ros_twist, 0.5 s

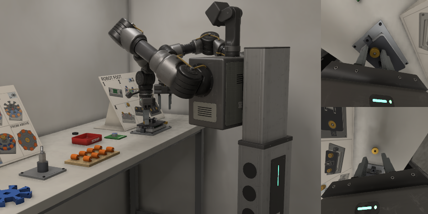R 572 -121 92, 0 0 -100, -71 -70 0, 40. L 481 94 56, 0 0 -100, 84 -55 0, 36. Base. Camera -976 1394 430, 71 -68 -15, -69 -72 -1

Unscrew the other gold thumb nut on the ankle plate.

right_twist: {linear: {x: 0.000, y: 0.000, z: 0.000}, angular: {x: 0.00, y: 0.00, z: 0.00}}
right_gripper: {position: 0.040}
left_twist: {linear: {x: 0.001, y: -0.001, z: 0.000}, angular: {x: 0.00, y: 0.00, z: -0.03}}
left_gripper: {position: 0.001}
cmd_vel: {linear: {x: 0.000, y: 0.000}, angular: {z: 0.000}}
